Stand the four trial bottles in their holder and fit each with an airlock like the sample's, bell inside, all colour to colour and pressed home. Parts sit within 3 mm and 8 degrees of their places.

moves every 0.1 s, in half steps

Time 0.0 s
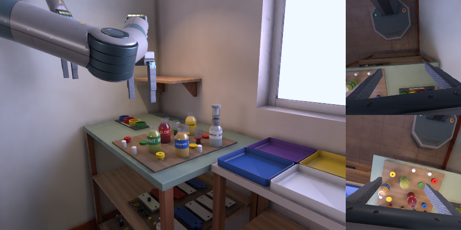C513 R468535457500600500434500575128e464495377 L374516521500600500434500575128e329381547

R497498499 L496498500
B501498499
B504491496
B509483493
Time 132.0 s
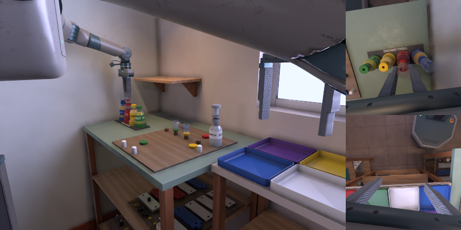C513 R559535361500600500457500590128e533495285 L425552599500600500439500579032e366458542

hold
hold
hold
L498496496
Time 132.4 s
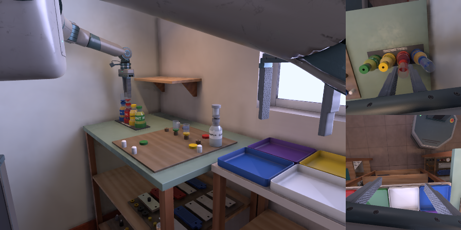C513 R559535361500600500457500590128e533495285 L425552599500600500439500579032e366458542

L499496494
hold
hold
hold
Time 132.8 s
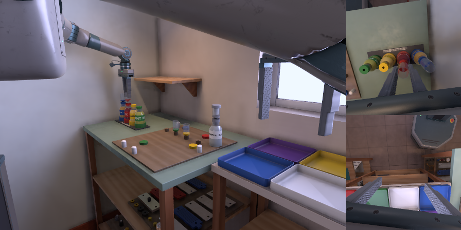C513 R559535361500600500457500590128e533495285 L425552599500600500439500579032e366458542

L501500497
L501506497
L501512497
L501514497
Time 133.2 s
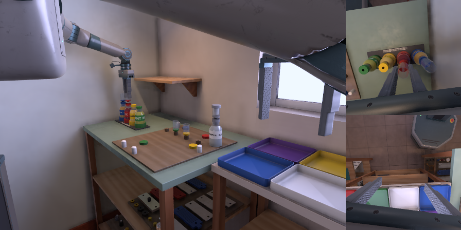C513 R559535361500600500457500590128e533495285 L425553599500600500439500579032e366458542

L501514497
L500512496
L500508496
hold
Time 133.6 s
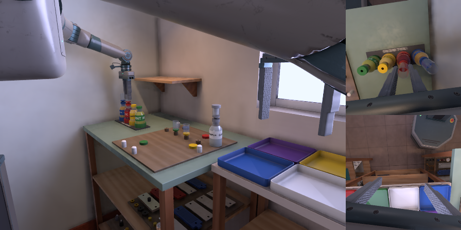C513 R559535361500600500457500590128e533495285 L425555599500600500439500579032e367459543

L499498498
L499496498
L499492498
L501490497
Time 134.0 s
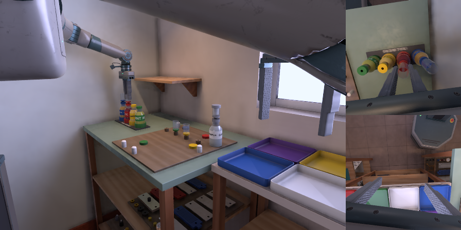C513 R559535361500600500457500590128e533495285 L425555599500600500439500579032e367459543

hold
L500490496
hold
hold
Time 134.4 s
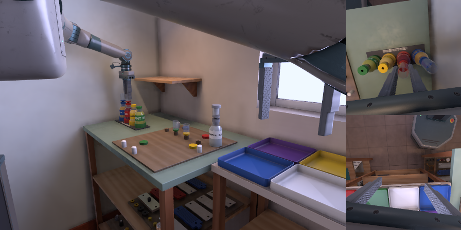C513 R559535361500600500457500590128e533495285 L425555599500600500439500579032e367459542

hold
L499496498
L499500498e512494505
hold
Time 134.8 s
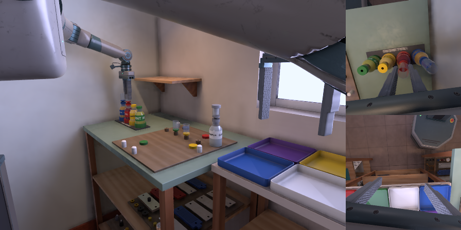C513 R559535361500600500457500590128e533495285 L425555599500600500439500579032e367459543

L499498498500502500517
hold
L498496496
hold
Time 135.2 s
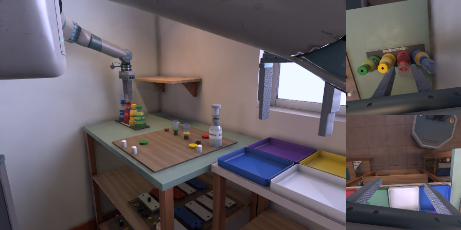C513 R559535361500600500457500590128e533494285 L425555599500600500439500579049e368458543

hold
hold
Re505508504 L499464498e492506498
L499430498e484500495
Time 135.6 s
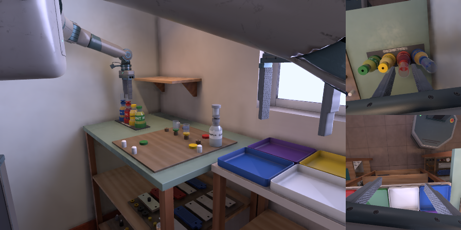C513 R559535361500600500457500590128e533494285 L425553599500600500439500580049e367458543

L501400497
L506390494
L532410483
L560438467
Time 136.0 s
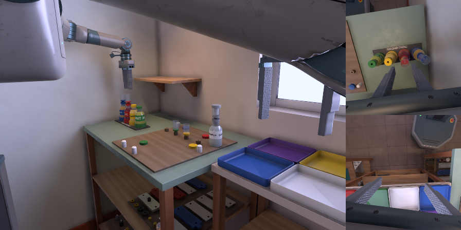C513 R558535361500600500457500590128e533495285 L428537598500600500439500580049e364457542

L589472447
L605498429
L609516415e560490510
L607524407e563490511
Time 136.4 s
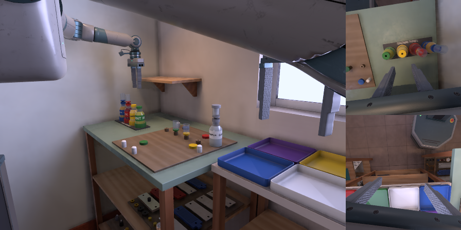C513 R559535361500600500457500590128e533495285 L444537587499600500439499579049e371456543

L607524400
L607524396499500498504
L608524393
L604526391499500498497
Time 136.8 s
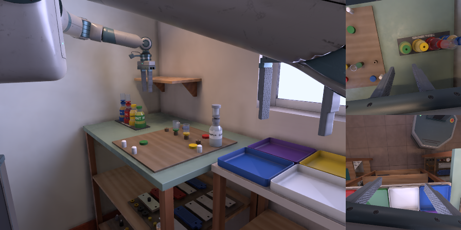C513 R559535361500600500457500590128e533495285 L462542571500600501439499579053e381455545

L601528388e584498504
L596532384e585498501
L592530381e590496498
L588528381
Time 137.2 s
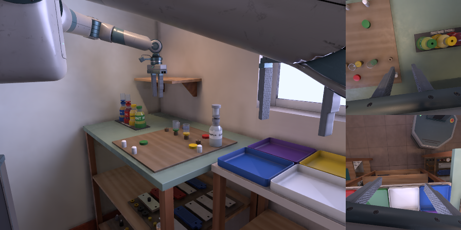C513 R559535361500600500457500590128e533495285 L478547553500600501439499579050e395454545

L588526381
L588528381
L591528382499500498505
L591528384e617512477
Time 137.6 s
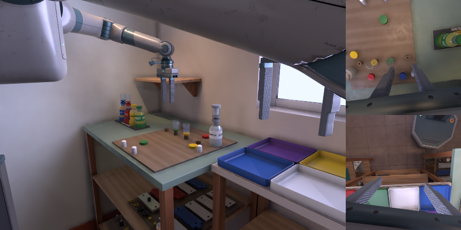C513 R559535361500600500457500590128e533495285 L490551537500600501439500579054e410455544

L589532383e621512471
L586536382e619514467
L579542382
L574544389
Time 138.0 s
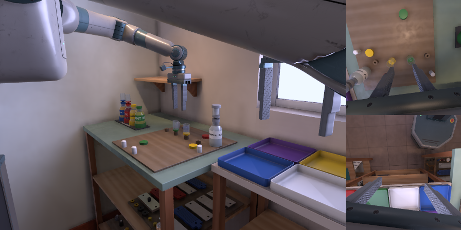C513 R559535361500600500457500590128e533495285 L506558516500600500439500579055e429457539

L556554415500500500503
L536562444
L518548470499500498495
L507528487
